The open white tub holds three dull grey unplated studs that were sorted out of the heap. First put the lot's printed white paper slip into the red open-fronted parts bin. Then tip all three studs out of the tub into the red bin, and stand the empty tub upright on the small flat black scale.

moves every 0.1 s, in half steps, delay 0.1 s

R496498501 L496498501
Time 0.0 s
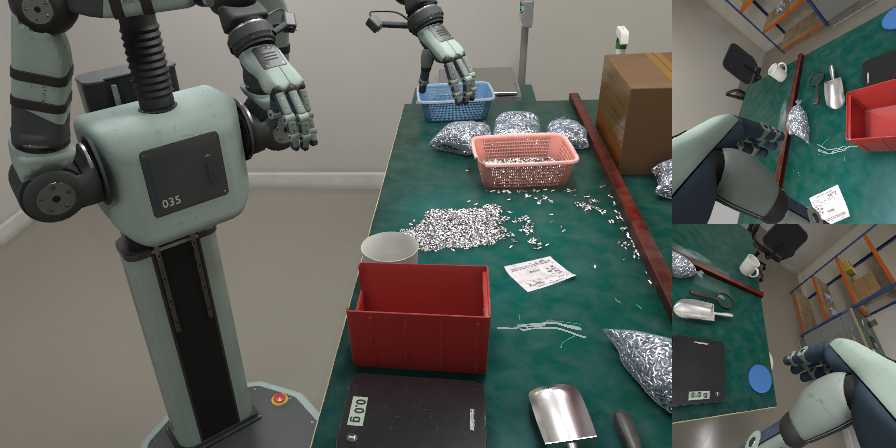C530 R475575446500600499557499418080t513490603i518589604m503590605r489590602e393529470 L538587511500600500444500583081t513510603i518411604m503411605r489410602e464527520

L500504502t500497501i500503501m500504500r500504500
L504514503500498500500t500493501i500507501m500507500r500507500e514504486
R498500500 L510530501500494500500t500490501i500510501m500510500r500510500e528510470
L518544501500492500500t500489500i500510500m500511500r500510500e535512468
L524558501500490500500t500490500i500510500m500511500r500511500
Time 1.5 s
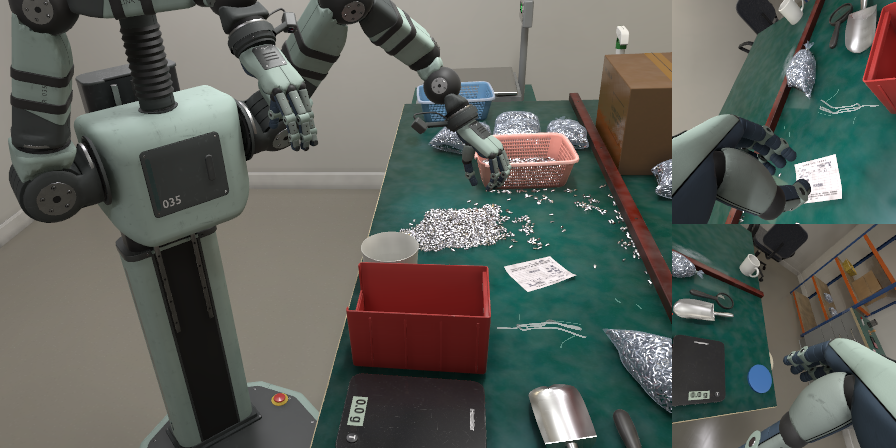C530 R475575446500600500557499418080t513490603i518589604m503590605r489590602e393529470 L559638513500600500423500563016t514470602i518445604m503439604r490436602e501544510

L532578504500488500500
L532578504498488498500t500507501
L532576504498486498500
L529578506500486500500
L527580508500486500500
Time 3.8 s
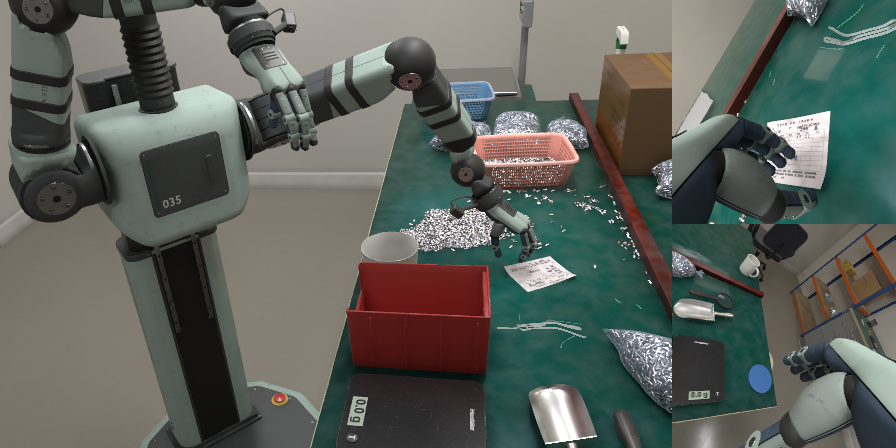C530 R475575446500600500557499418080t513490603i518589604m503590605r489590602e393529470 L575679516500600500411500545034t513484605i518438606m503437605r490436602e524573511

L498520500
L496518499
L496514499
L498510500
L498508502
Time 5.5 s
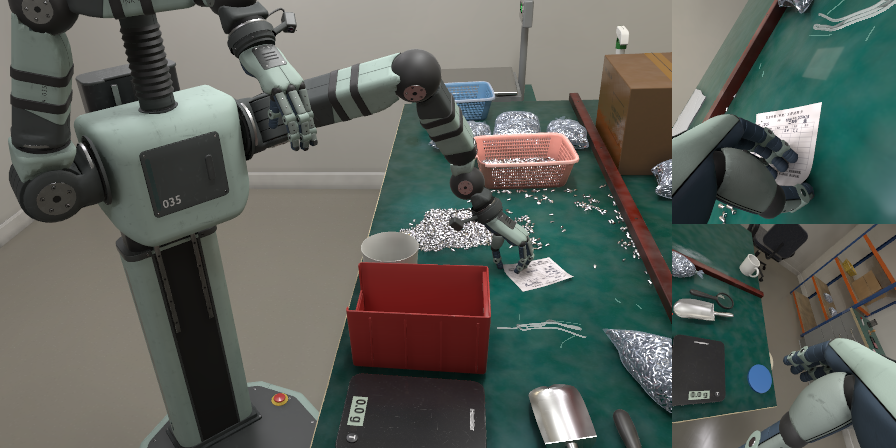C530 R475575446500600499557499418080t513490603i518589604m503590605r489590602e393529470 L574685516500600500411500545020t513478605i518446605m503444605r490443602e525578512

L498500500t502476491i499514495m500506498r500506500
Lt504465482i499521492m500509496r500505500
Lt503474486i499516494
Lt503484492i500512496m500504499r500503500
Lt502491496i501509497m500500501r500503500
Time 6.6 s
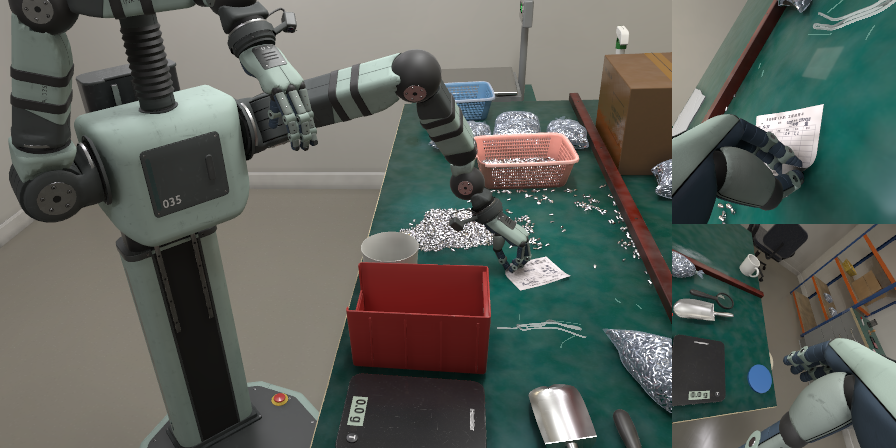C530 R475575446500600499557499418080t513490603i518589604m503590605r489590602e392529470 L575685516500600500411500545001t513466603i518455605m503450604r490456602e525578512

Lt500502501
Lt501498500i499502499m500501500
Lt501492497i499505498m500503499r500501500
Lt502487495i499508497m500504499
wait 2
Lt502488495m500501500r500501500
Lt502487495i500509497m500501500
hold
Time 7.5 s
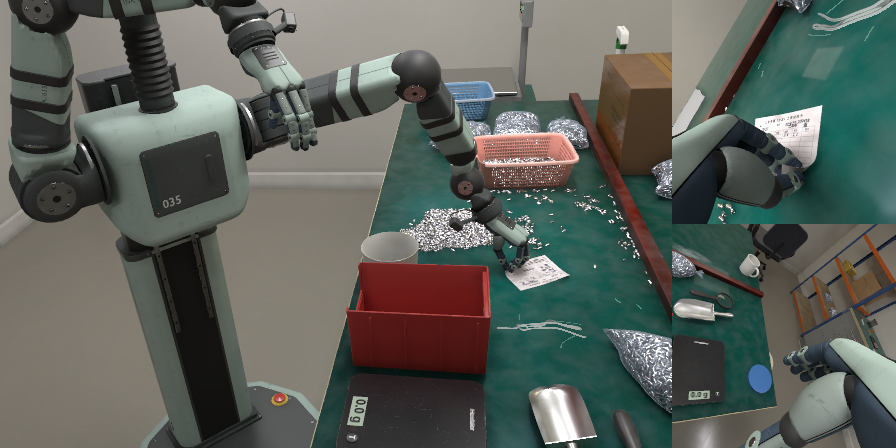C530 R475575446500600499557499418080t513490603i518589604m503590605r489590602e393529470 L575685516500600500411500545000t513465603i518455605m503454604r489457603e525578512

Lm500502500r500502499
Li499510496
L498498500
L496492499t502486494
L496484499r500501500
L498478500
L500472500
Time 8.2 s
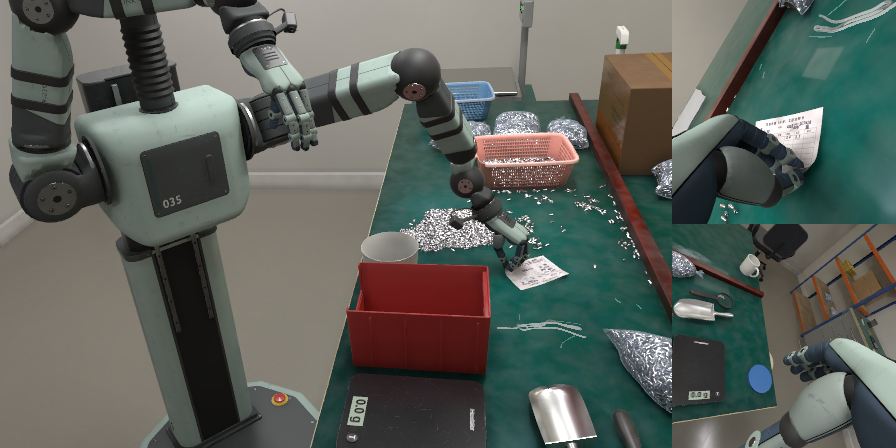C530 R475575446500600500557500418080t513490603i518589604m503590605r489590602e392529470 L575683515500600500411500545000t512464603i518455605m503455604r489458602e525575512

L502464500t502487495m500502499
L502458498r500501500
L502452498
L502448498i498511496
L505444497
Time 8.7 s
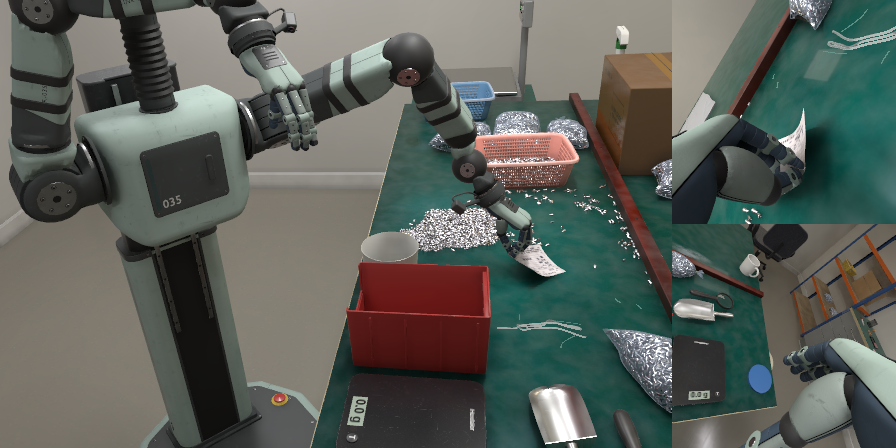C530 R475575446500600500557499418080t513490603i518589604m503590605r489590602e392529470 L576672515500600500411500545000t512462603i518455606m503455604r489460602e521567511

L504442499t503488495
L502440500r500501500e477468493
L500446500i500512495
L501456496
L500468498
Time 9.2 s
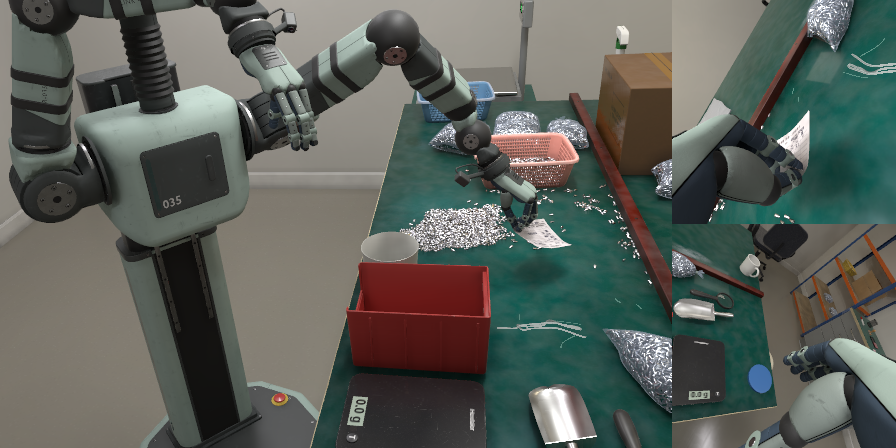C530 R475575446500600500557500418080t513490603i518589604m503590605r489590602e393529470 L577658514500600500411500545000t511463603i518455606m503455604r489460602e515558510

L500484500
hold
hold
hold
hold
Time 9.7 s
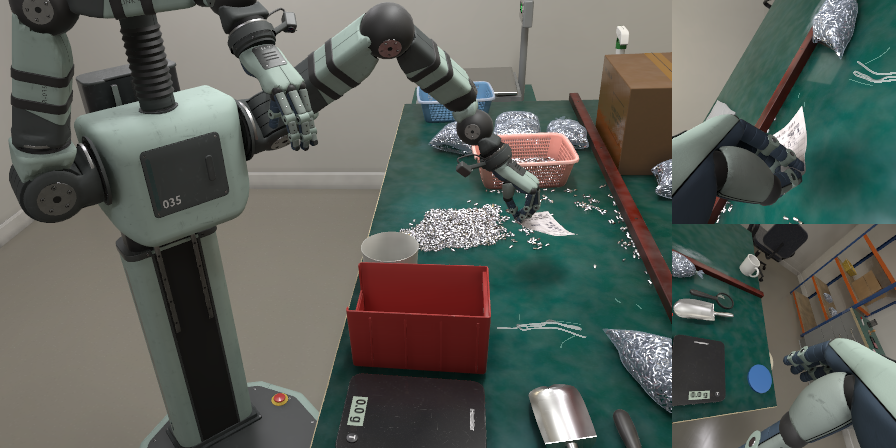C530 R475575446500600499557499418080t513490603i518589604m503590605r489590602e393529470 L577655514500600500411500545000t511463603i518457605m503454604r489460602e514557510

hold
hold
hold
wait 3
Le501490520
Le501478549
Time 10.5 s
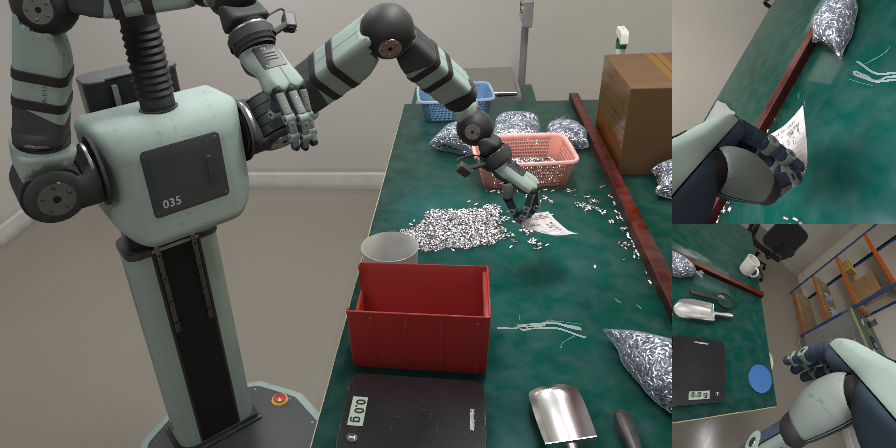C530 R475575446500600500557500418080t513490603i518589604m503590605r489590602e393529470 L577655514500600500411500545000t511462603i518457605m503454604r489460602e514556512

Le501474565
Le501480569
Le500486571
Le500492571
L496494499e500496555
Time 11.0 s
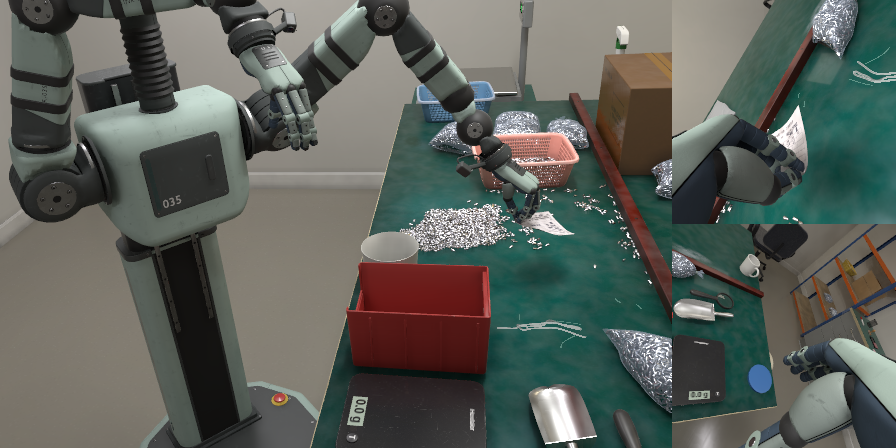C530 R475575446500600500557499418080t513490603i518589604m503590605r489590602e393529470 L577655514500600499411500545000t511462603i518457605m503454604r489460602e514551531

L492488497e496494526
L485482490502502500500
L478472485502504502500
L472464482500504502500e474474482
L467458479500504502500e467470465
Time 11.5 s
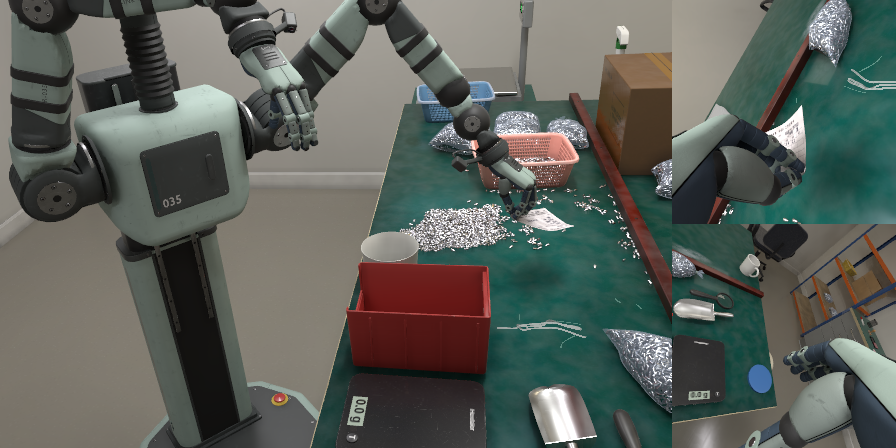C530 R475575446500600500557500418080t513490603i518589604m503590605r489590602e392529470 L573649511499600500412499547000t511463603i518457605m503454604r489460602e509545532

L461456474502506502500e461470464
L460458468502508502500e459472460
L458466468502508502500e460478456
L452478467502508502500e465482465
L450484465500508502500
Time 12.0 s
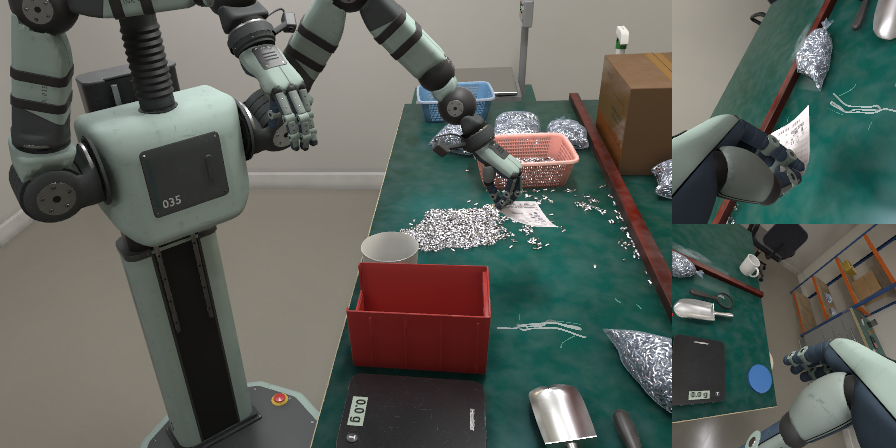C530 R475575446500600500557500418080t513490603i518589604m503590605r489590602e393529470 L561640502497600502416496554000t511462603i518457605m503454604r489460602e497538521

L451484463500508502500
L449488463501510504500
L447490462501510504500
L449492463502510502500
L449492463502510502500
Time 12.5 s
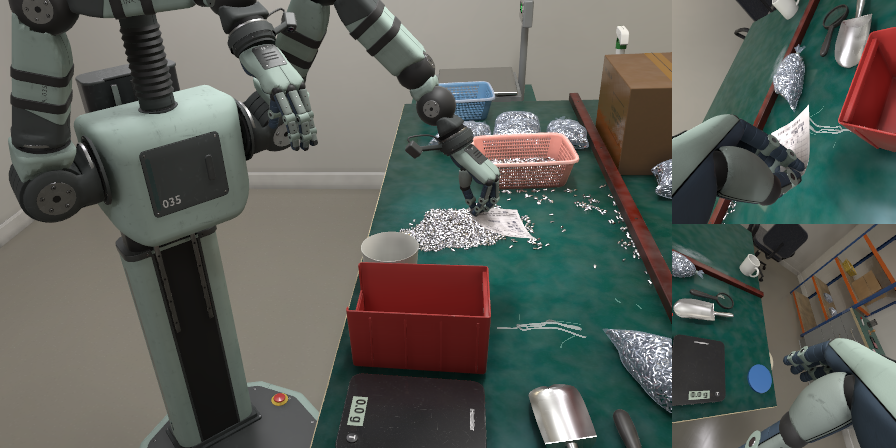C530 R475575446500600499557499418080t513490603i518589604m503590605r489590602e393529470 L548637492495600504420494560000t511462602i518457605m503454605r489460602e488534516

L449492463502510502500
L449492461502510502500
L449492459502510502500
L449492461501510504500
L449494461503510505500
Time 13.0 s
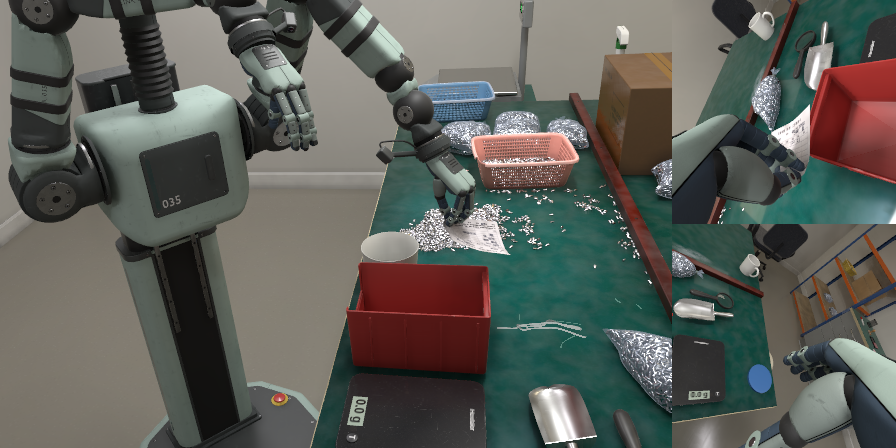C530 R475575446500600500557500418080t513490603i518589604m503590605r489590602e393529470 L535636481493600506427491567000t511462602i518457605m503454605r489460602e478532511

L449496461504510503500
L447498460504512503500
L449500461503512505500
L455512463503510505500
L462530468503508505500
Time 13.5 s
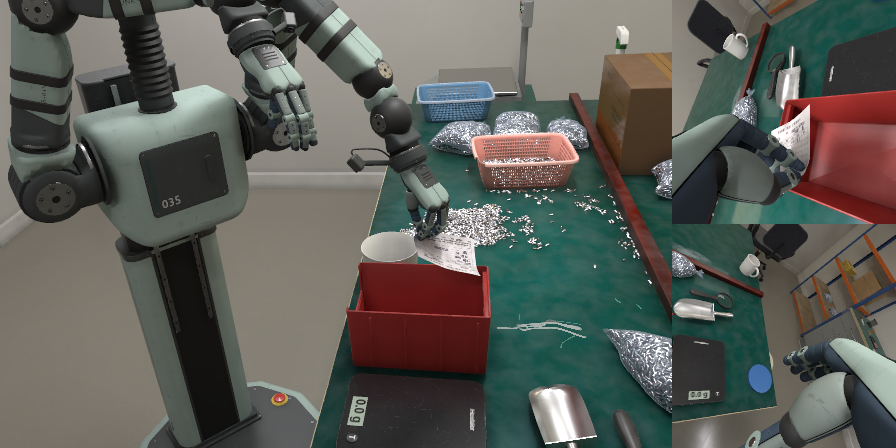C530 R475575446500600499557499418080t513490603i518589604m503590605r489590602e393529470 L521637470490599511434485574000t510462602i518457605m503454605r489460602e469532504

L471546476503508505500e519518468
L484556484502506502500e533524466
L491560493502504500500e537530463
L494562497e547530468
L496562499500502500500m501504498e551534471
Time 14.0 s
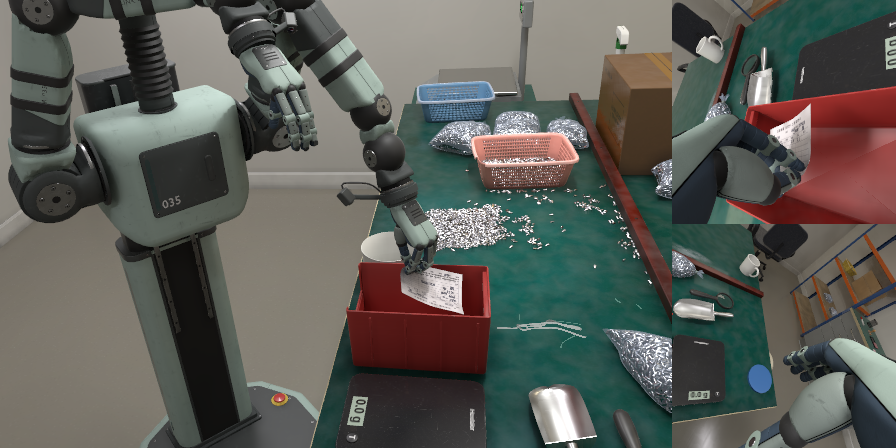C530 R475575446500600499557499418080t513490603i518589604m503590605r489590602e393529470 L517652466489598514438482577000t510462602i518457605m503454605r489460602e477539495

L496564501e552538475
L498564502e548544472
L500564500498498500500e541548467
L500560500e535548467
L498550502e526542473
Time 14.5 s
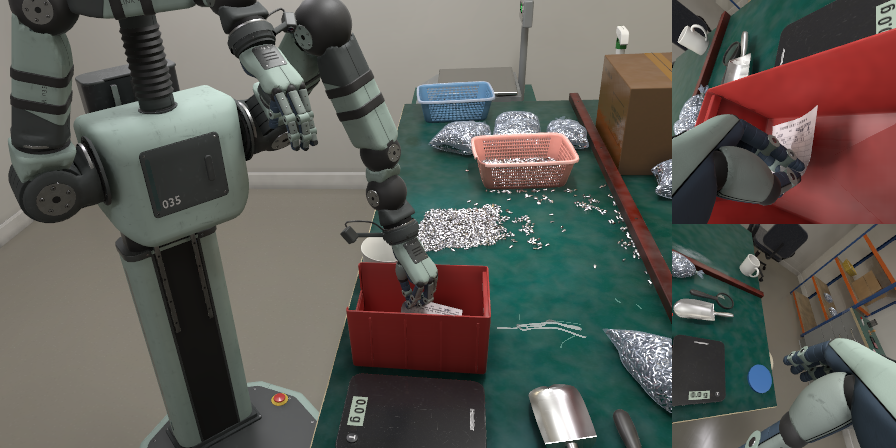C530 R475575446500600500557499418080t513490603i518589604m503590605r489590602e393529470 L517672466488598513438482577000t510462602i518458605m504453605r489460602e490551487

L496538501e519534480
L496524501500498498500e512524486
L498512500
L498504500
hold
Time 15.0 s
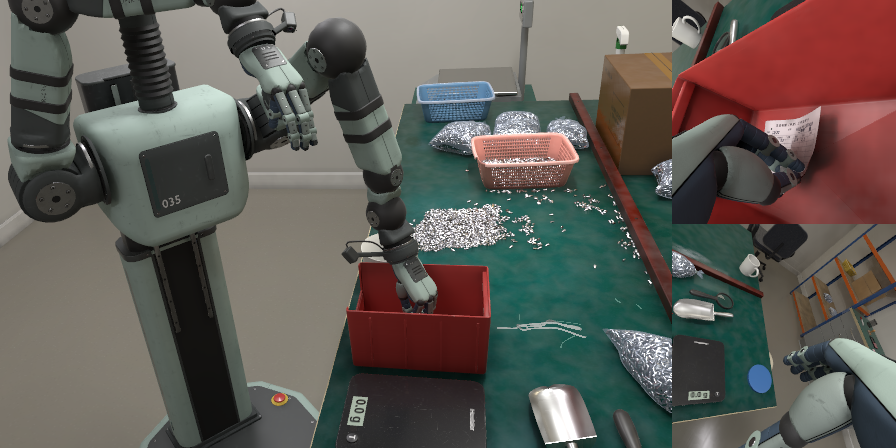C530 R475575446500600499557499418080t513490603i518589604m503590605r489590602e393529470 L517677466489598513437483576000t510462602i518458605m504453605r489460602e493557484

L498498502
hold
hold
hold
hold
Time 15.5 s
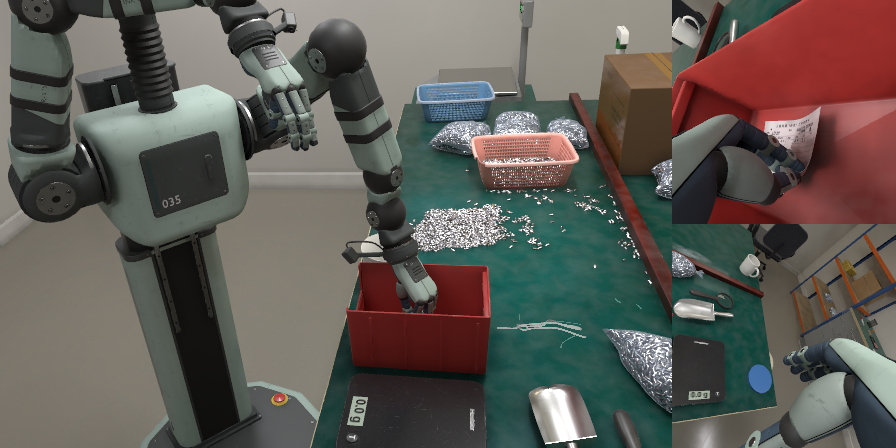C530 R475575446500600500557499418080t513490603i518589604m503590605r489590602e393529470 L517677467489598513437483576000t510462602i518458605m504453605r489460602e493557484

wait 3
Lt503496498i499503498m500500499r500495501
Lt503510501i499490500m500491500r499484502
Lt502522502i499482500m500485500r500479500
Lt503524503i500480501m500485501r500485499
Lr501492498
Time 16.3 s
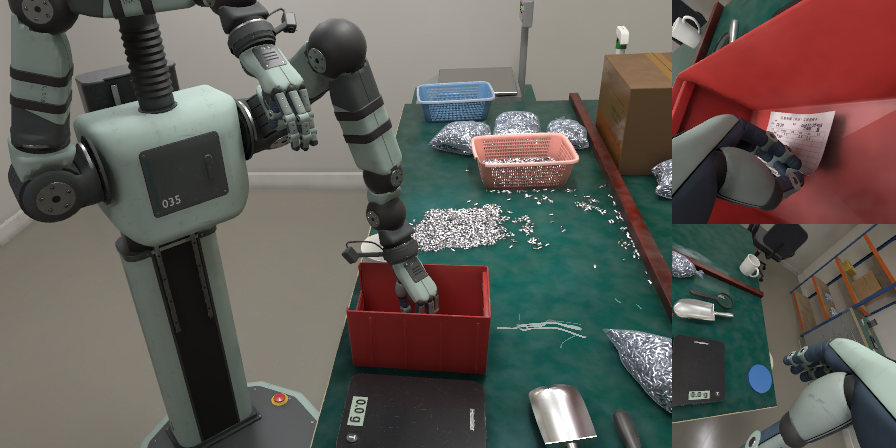C530 R475575446500600500557499418080t513490603i518589604m503590605r489590602e393529470 L517677467489598513437483576026t513479604i518442605m504440605r489442603e493557484

Lt500506500m500497500r501494499
Li500499500
hold
hold
hold
hold
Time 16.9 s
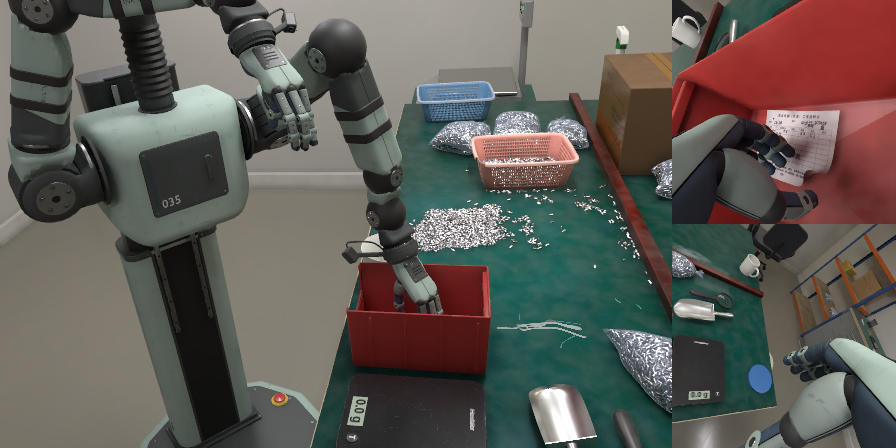C530 R475575446500600500557499418080t513490603i518589604m503590605r489590602e393529470 L517677467489598513437483576036t513485604i518436606m504437605r490436602e493557484

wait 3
L496490499
L496478499
L496460499
L496446499
L496432499
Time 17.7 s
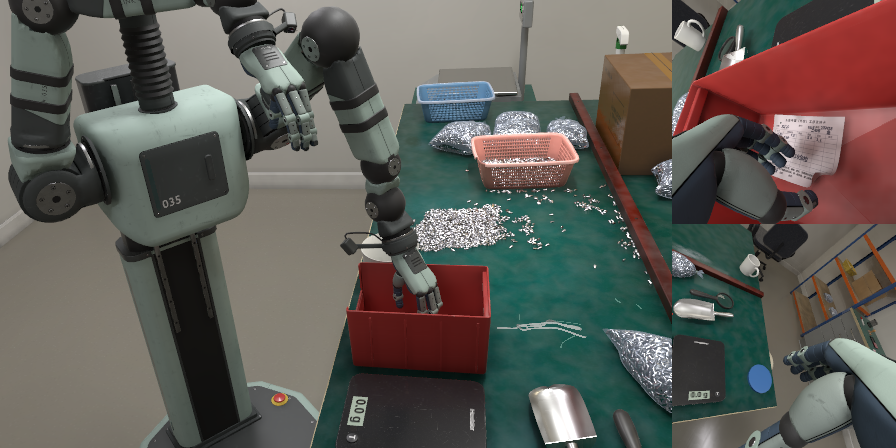C530 R475575446500600500557500418080t513490603i518589604m503590605r489590602e393529470 L517669466489598513437483576036t513485604i518436606m504437605r490436602e489550487

L496422499
L494414501
L494412503
L500414512498502498500
L507418523496500497500
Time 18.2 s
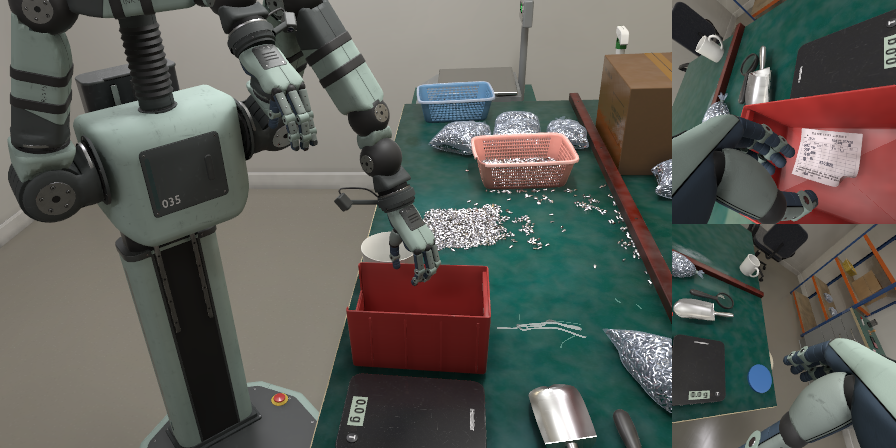C530 R475575446500600500557500418080t513490603i518589604m503590605r489590602e393529470 L516646467490599513438484577036t513485604i518436606m504437605r490436602e475535502

L517428535496500497500
L528436544496500497500e482476560
L535444551496500497500e484484544
L538452558495500495500e484490528
L542458560495500495500e492494517
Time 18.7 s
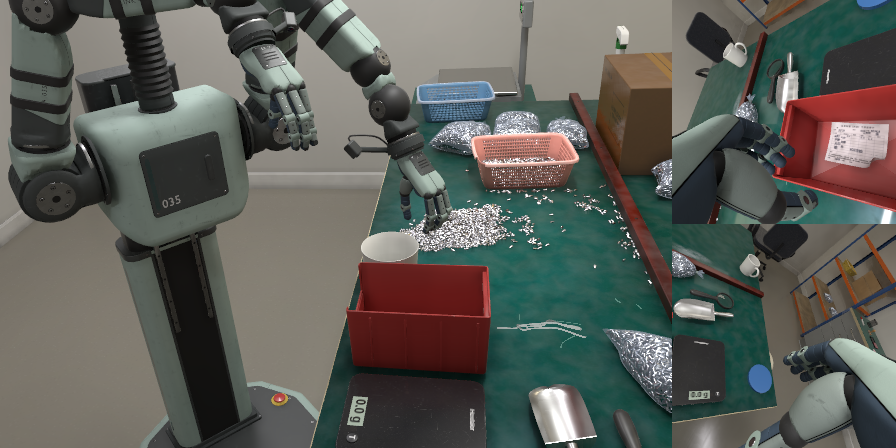C530 R475575446500600500557499418080t513490603i518589604m503590605r489590602e393529470 L525629480493599508437489577036t513485604i518436606m504437605r490436602e469528516

L542462562497500495500e501498510
L543466567497500495500e508500503
L543470569495500495500e517504494
L543474569495500495500e529508492
L545480569496500497500e540510491
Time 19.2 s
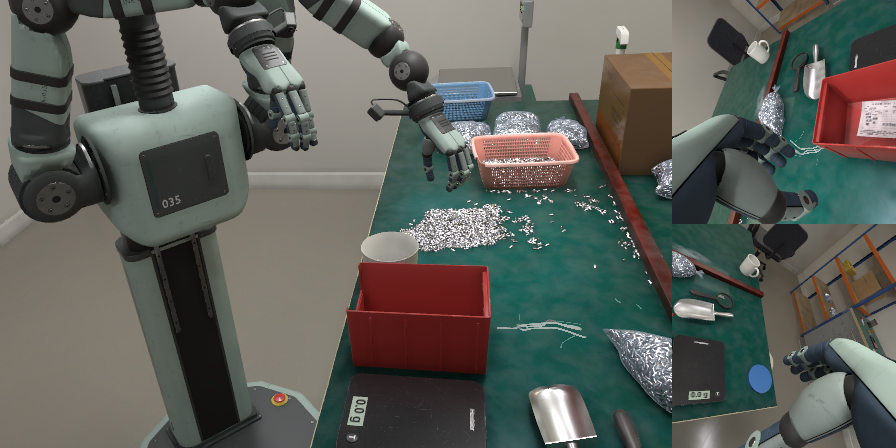C530 R475575446500600500557499418080t513490603i518589604m503590605r489590602e393529470 L538620498497600503437496578036t513485604i518436606m504437605r490436602e472529517

L543484569496500497500e549514493
L541484566497500495500e553516495
L536488560e553518497
L529492551498500498500e551520499
L521496537e540516502
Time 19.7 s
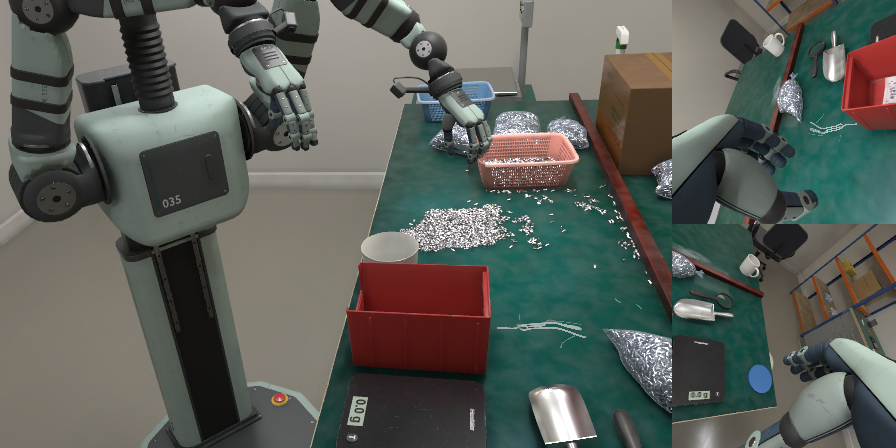C530 R475575446500600499557499418080t513490603i518589604m503590605r489590602e393529470 L549617515500600501437499578036t513485604i518436606m504437605r490436602e486533516

L513498526e528512504
L506498513e516506504
L499498504498500500500e508504503
hold
hold
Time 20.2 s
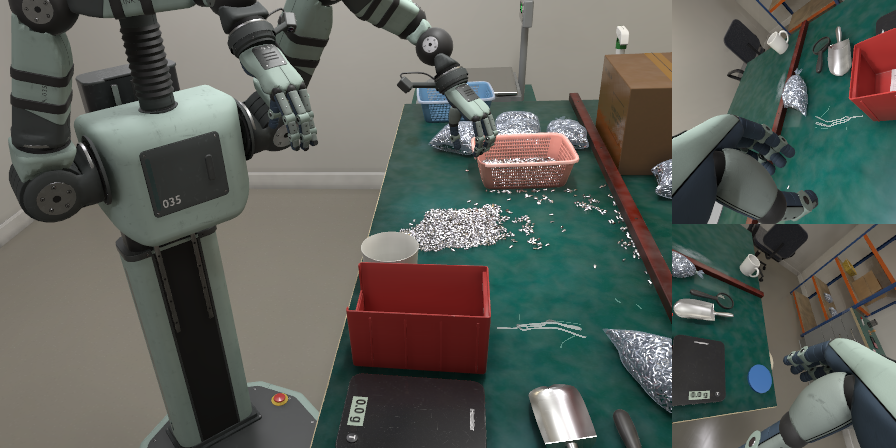C530 R475575446500600500557500418080t513490603i518589604m503590605r489590602e393529470 L551617518500600500437500578036t513485604i518436606m504437605r490436602e489534517

R499502506500498498500t500501500i500499500m500499500r500499500
R500508514500496498500t500504501i500496501m500495500r500495500e502500484
R503516523502492498500t500508501i500492501m500492500r500492500e506502473
R506524529505488497500t500510501i500490501m500490500r500490500e507506467
R511536540505484495500t500511500i500490500m500489500r500490500e506510460
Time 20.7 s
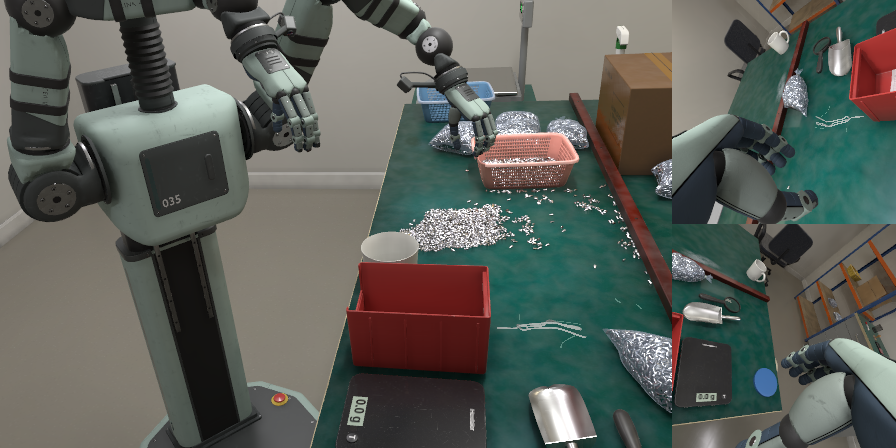C530 R477578451502600501562500421071t513497605i518580606m503582605r490582602e393529465 L552617518500600500437500578036t513485604i518436606m504437605r490436602e490534517

R511542548507480493500t500511500i500490500m500489500r500490500e511512453
R513544554507476493500t500511500i500490500m500489500r500489500e513516449
R513546554507476491500t500505500i500498500m500499500r500494500
R513546552507476491500t501519497i500491499m500495499r500495500
R511544550507476493500t500501500i500498500m500497500r500499500
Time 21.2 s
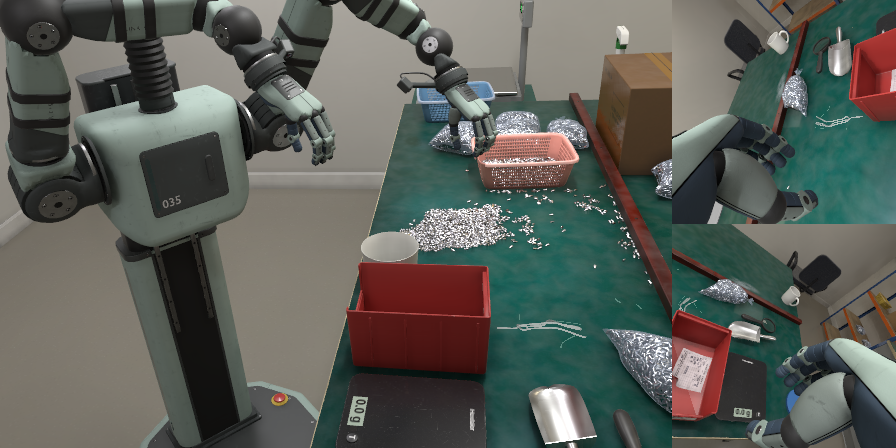C530 R481591465508599509577499436043t513513604i518569605m503570605r490569602e396533454 L552617518500600500437500578036t513485604i518436606m504437605r490436602e489534517

R510546546509476493500t500499500m500498500r500497500
R510550544509474491500t499495501i500500501m500498500r500498500
R510550542507474491500t500499500i500499500m500498500
R510548542507476493500
R510550542507476493500
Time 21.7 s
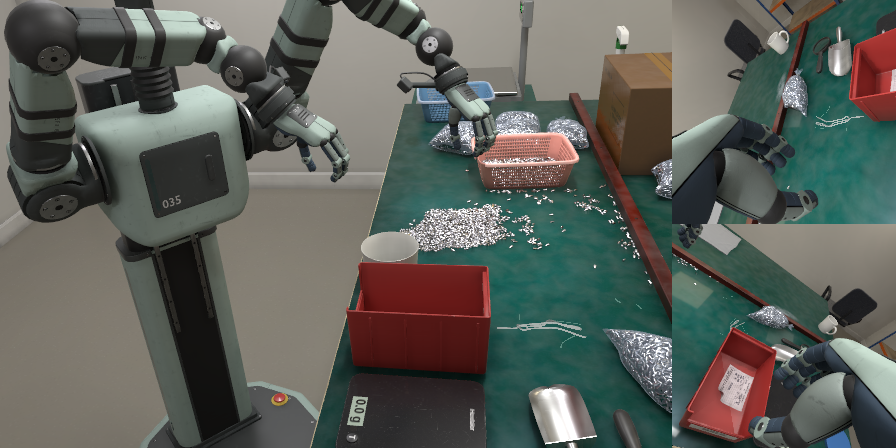C530 R485605477512598518590497456040t513513604i518566606m503566605r490566602e401538446 L552617518500600500437500578036t513485604i518436606m504437605r490436602e489534517

R512554542507476491500
R510556542509476491500
R508558542509476493500
R509562540507476493500e544546476
R511566538507478493500
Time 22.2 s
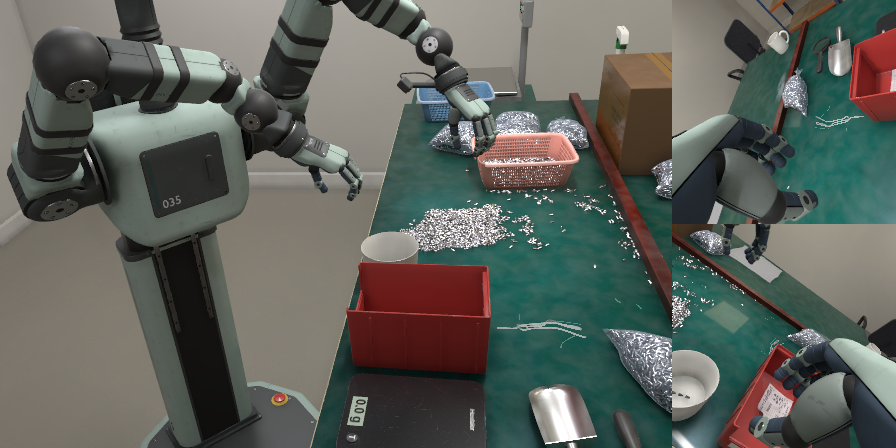C530 R489621489513595528597493478039t513513604i518566605m503566605r490566602e411548440 L552617518500600500437500578036t513485604i518436606m504437605r490436602e489534517

R513566538507478493500
R513566540505480493500
R511568540505484493500
R509570538505486495500
R509570536505488497500
